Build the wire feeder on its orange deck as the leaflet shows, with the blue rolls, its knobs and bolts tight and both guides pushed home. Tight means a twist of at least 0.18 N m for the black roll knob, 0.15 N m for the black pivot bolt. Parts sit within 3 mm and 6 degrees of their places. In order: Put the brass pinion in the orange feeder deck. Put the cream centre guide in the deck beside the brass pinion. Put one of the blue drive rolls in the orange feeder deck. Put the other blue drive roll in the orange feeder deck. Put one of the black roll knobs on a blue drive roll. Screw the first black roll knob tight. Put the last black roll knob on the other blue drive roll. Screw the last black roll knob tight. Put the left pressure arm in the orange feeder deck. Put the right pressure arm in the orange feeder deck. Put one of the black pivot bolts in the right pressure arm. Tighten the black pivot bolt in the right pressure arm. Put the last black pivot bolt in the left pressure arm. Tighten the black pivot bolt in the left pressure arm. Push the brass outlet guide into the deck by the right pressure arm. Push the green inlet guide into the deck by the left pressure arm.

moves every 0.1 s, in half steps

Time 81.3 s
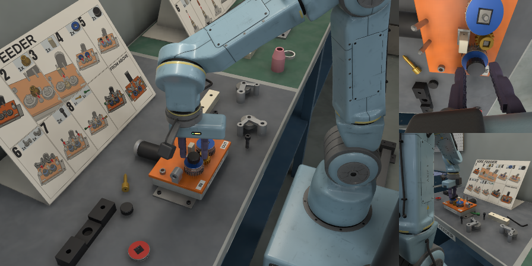C541 R492656411500600500600500499031e566574427

R502500486500396500500
R505500487500398500500
R508500490500398500500
R509500493500400500500
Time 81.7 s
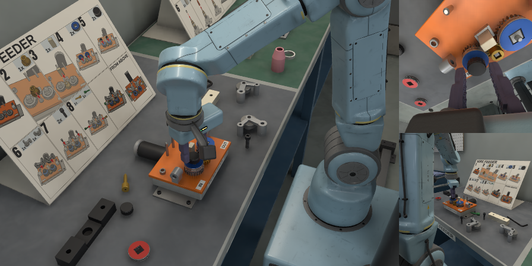C541 R493656408500600499572501570031e566574427

R512500492500398500500
R513500495502398501500
R512500498502400501500
R511500500500402500500
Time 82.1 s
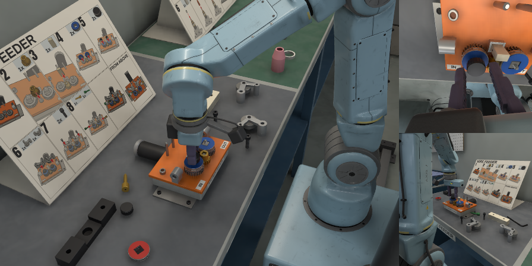C541 R495656407500600500504500600031e568574427

R512500503500404500500
R513500505500404500500
R512500507500404500500
R510500508500404500500
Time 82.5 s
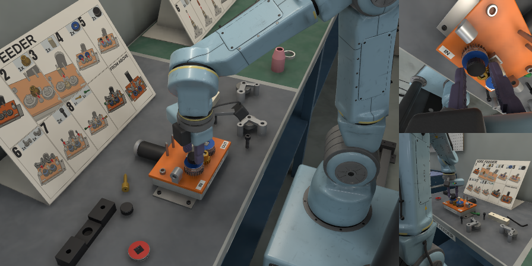C541 R498657408500600500437500577031e570573426

R507500509500404500500
R504500510500404500500
R504500510500406500500
R502500512499406502500
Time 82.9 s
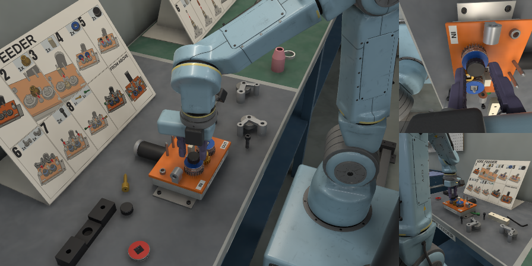C541 R499656410500600500401500516031e572573426

R498504510499420502500
R495512507500448500500
R497514503500472500485
R497506501500488500500
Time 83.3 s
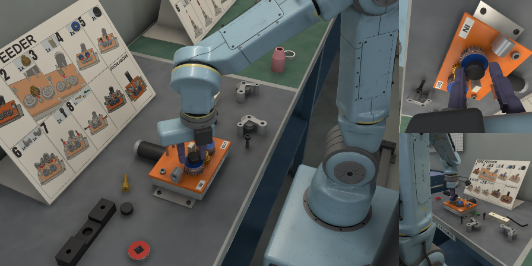C541 R499658411500600500404500473029e571573427

hold
hold
R501500498500516500500
R500500496500542500500
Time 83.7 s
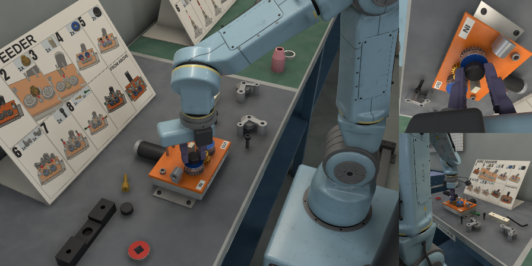C541 R499658411500600500403500476024e571573427

R499500493500566500500
R498500490500584500500
R498500490500594500500
R496500490500596500500
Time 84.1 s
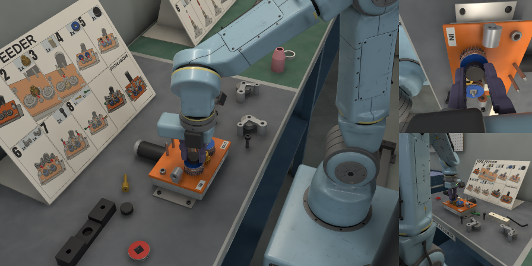C541 R498658410500600500406500534024e571573427

R493500491500598500500
R492500492500596500500
R492500494500596500500
R489500495500596500500
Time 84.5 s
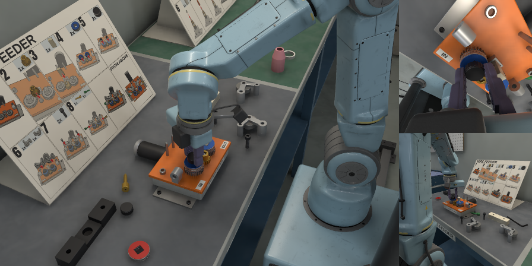C541 R497658408500600500452500588024e569573427

R488500497500596500500
R489500500500596500500
R489500500500598500500
R490500502500598500500
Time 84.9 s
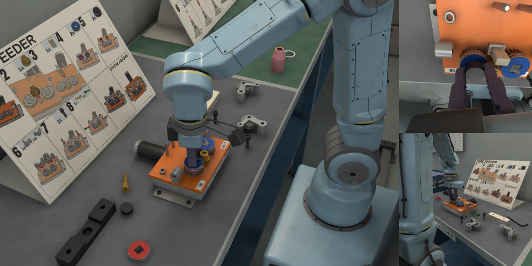C541 R495659408500600500523500597024e567574427

R490500504500598500500
R491500507500596500500
R494500508500584500500
R496500509500572500500
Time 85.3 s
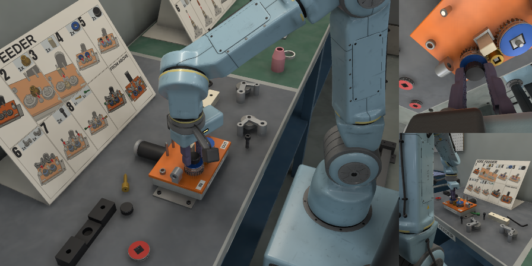C541 R493659409500600500580500560024e565574427

R497500507500566500500
R499500508500562500500
R499500508500560500500
R501500507500560500500
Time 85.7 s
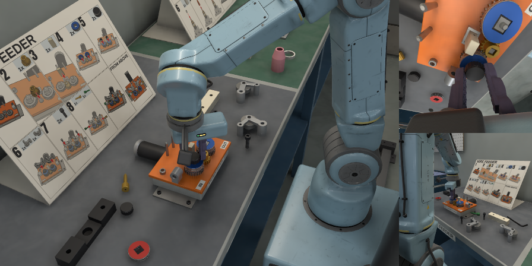C541 R493659410500600500597500523024e565574427

R501500507500560500500
R504500506500560500500
R504500506501562498500
R507500505499562497500
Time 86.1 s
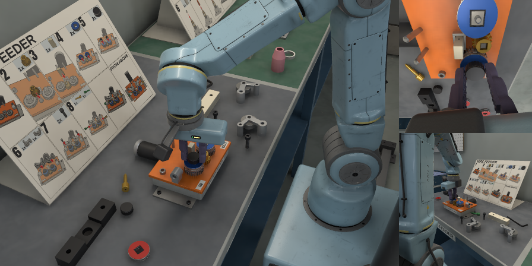C541 R493659411500600500596500472025e565574427

R507500505498562499500
R506500502500548500500
R504500500501524498500
hold
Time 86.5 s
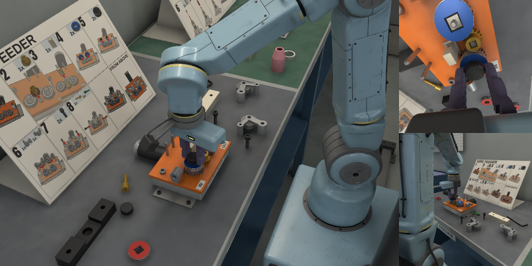C541 R493659412500600500582500443025e566574427

hold
R504500500500520500500
R506500502500536500500
R508500501498538499500
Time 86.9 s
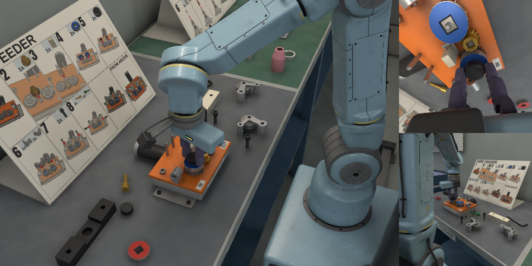C541 R493659413500600500573500432025e566574427

R506500500498532499500
R505500498501520498500
R505500498
hold
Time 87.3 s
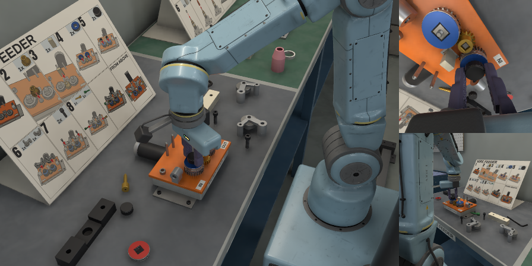C541 R494659413500600500562500421025e567574427

hold
R506500496
R508500492498500499500
R509500493498510499500
R509500493499522497500
R509500493499526497500
